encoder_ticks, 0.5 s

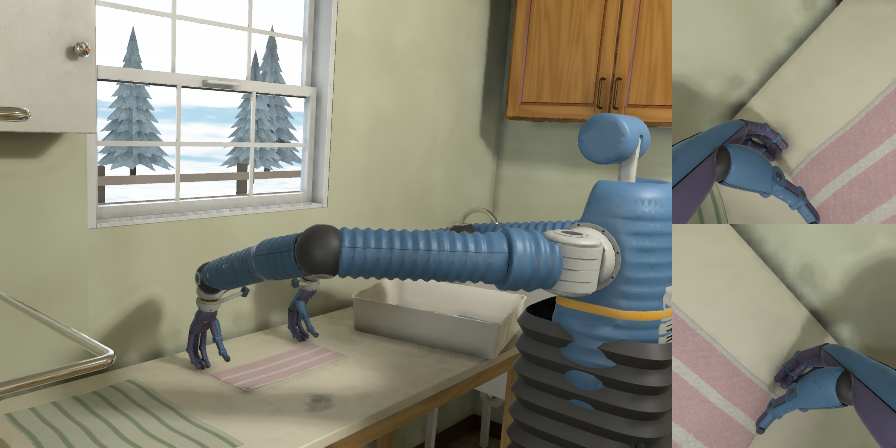R joints 82 -3 -95 49 78 -75 55, 833 192 33, -46 0 -89, 89 0 -46, 50, tips 15 9 144, 23 74 142, 6 74 142, -11 75 138. L joints 93 48 -116 63 101 -60 13, 833 546 37, -45 -1 -89, -89 0 45, 90, tips 15 9 141, 22 -96 141, 6 -97 141, -11 -92 137. Torso joints 451. Camera -521 1585 703, 66 -73 -16, -73 -68 5
2976,2012,969,2609,2936,1193,2670,50,15,9,144,23,74,142,6,74,142,-11,75,138,3108,2597,729,2760,3197,1366,2193,90,15,9,141,22,-96,141,6,-97,141,-11,-92,137,451

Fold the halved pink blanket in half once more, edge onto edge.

3016,2051,975,2709,2901,1187,2731,50,15,8,144,23,74,142,6,74,142,-11,74,137,3144,2626,755,2816,3177,1369,2133,86,15,9,141,23,-92,142,6,-92,142,-11,-92,137,451
